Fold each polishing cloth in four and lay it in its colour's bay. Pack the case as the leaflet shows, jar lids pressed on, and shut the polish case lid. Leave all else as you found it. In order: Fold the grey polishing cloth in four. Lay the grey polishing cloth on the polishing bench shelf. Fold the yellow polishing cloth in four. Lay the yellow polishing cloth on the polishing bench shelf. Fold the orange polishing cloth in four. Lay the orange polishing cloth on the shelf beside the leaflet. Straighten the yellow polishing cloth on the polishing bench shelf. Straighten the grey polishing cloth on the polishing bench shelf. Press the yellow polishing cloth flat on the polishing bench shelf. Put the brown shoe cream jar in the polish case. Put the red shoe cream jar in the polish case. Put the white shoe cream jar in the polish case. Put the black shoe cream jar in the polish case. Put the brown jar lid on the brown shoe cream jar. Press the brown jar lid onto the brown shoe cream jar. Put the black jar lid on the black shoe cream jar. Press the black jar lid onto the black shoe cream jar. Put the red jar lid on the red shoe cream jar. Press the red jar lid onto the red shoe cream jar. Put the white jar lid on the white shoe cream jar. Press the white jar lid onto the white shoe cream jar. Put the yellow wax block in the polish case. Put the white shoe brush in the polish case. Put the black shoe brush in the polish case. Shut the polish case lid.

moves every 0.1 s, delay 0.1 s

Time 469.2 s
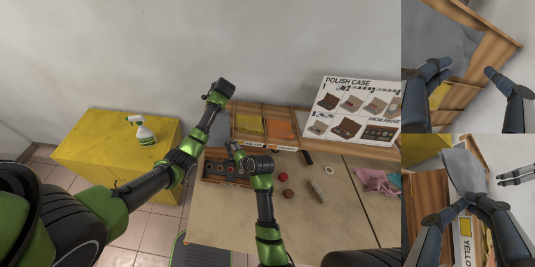C553 R534666358469534589506407537000t500491647i512503648m488504647e556657233 L523651414509597524476479595052t500535645i512466646m488466647e481628313

L492488492509478493500
L492488492509478493500
L492488491509479492500
L492488491509479492500
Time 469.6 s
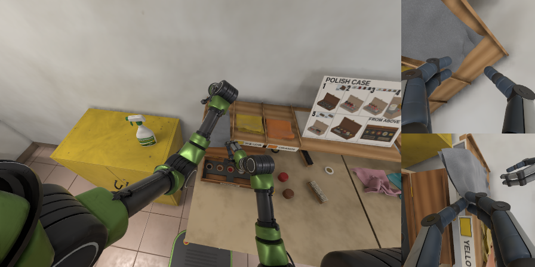C553 R534666358469534589506407537000t500491647i512503648m488504647e556657233 L521647412510593536452473584052t500535645i512466646m488466647e481632309

L492488491508479491500
L492490490507479490500
L491492489507480488500
L491494487507481487500
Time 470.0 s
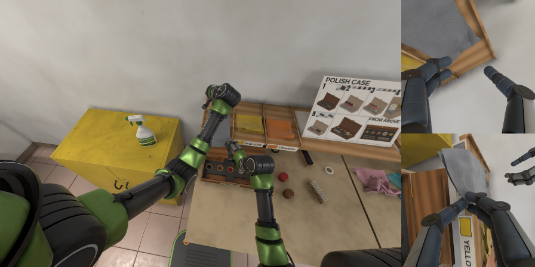C553 R534666358469534589506407537000t500491647i512503648m488504647e556657233 L518644409510587548429473565052t500535645i512466646m488466647e481634306

L490496486507483485500
L490497484507484484500
L489498484507484483500
L490499483507484482500
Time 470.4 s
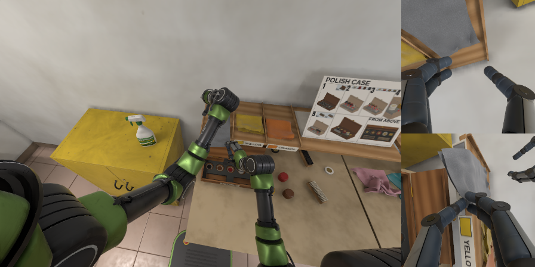C553 R534666358469534589506407537000t500491647i512503648m488504647e555657233 L515642405514581557414481548052t500535645i512466646m488466647e479637302

L490499483507484482500
L490498483506484482500
L490498483506484482500
L490498483506484482500
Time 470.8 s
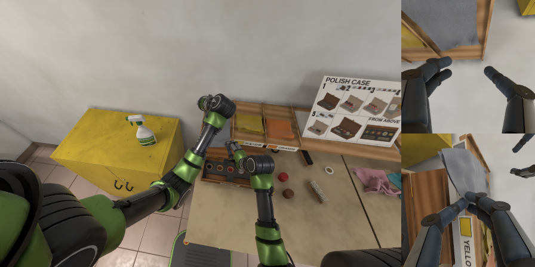C553 R534666358469534589506407537000t500491647i512503648m488504647e556657233 L512642400519573566405497530052t500535645i512466646m488466647e476642296

L491499482507484483500
L491499482507484483500
L490499483507484482500
L490499484507484482500
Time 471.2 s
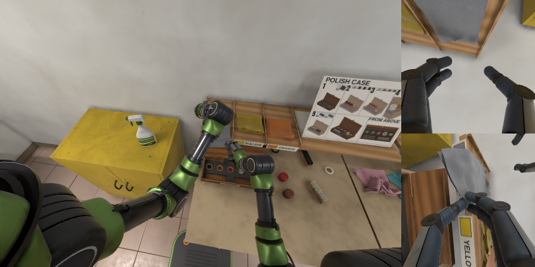C553 R534666358469534589506407537000t500491647i512503648m488504647e556657233 L510641395520564574402514513052t500535645i512466646m488466647e473646291

L490499484507484482500
L491499484506485482500
L491499483506485482500
L491499483505486482500
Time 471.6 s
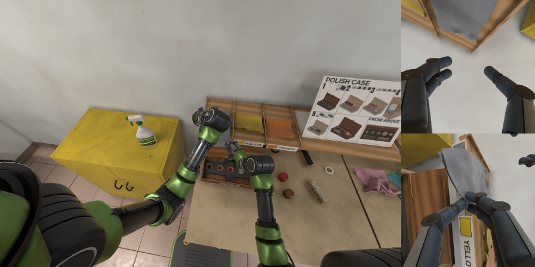C553 R534666358469534589506407537000t500491647i512503648m488504647e556657233 L507641391518555581405531500052t500535645i512466646m488466647e470649286

L491501482503487482500
L492502481501489480500
L493504480498492479500
L493505480495495478500
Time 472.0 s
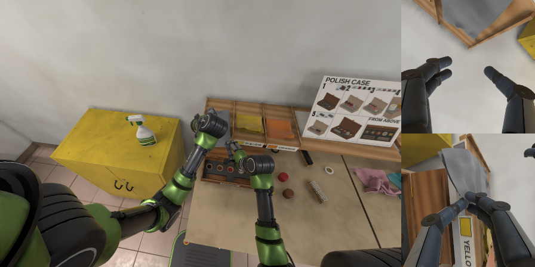C553 R534666358469534589506407537000t500491647i512503648m488504647e556657233 L504641385517548586416553487052t500535645i512466646m488466647e466651281

L493507480493497478500
L493507480492498477500
L492508479492499477500
L492508478492499477500
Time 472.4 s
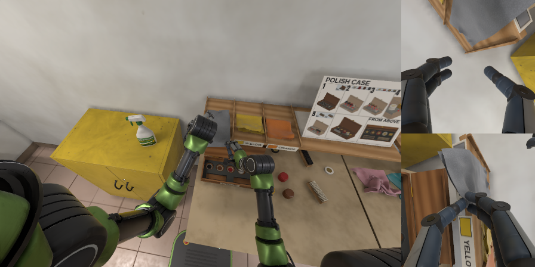C553 R534666358469534589506407537000t500491647i512503648m488504647e556657233 L503644379526548584433571479052t500535645i512466646m488466647e462653277

L492508477492500477500
L493508477491500476500
L493508478491500476500
L494508478491499476500
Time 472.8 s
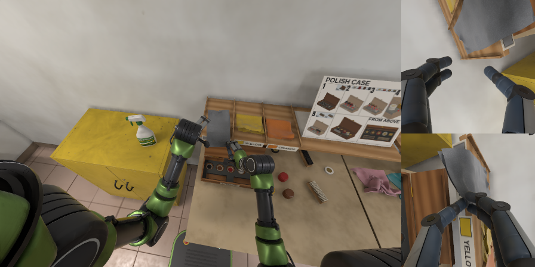C553 R534666358469534589506407537000t500491647i512503648m488504647e556657233 L501647372538548579453584472052t500535645i512466646m488466647e456655272

L494509478492499477500
L494510478492499477500
L496513479493499479500
L498517480494500481500
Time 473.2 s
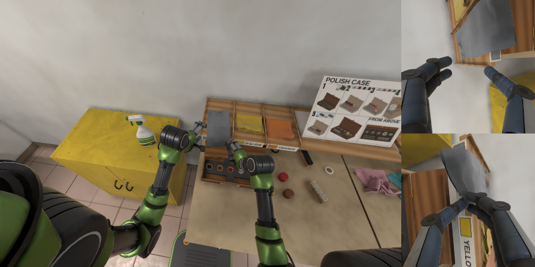C553 R534666358469534589506407537000t500491647i512503648m488504647e556657233 L499650365549544575476590463052t500535645i512466646m488466647e450657264

L503524484496500485500
L507531487498500488500
L511538491500501492500
L514542495502501495500
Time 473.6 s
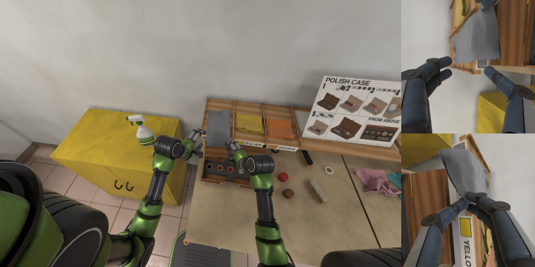C553 R534666359469534589505407537000t500491647i512503648m488504647e556657234 L501658361555539574492591459052t500535645i512466646m488466647e446657254

L518543499503501498500
L520541504503500499500
L520532508
L518521510
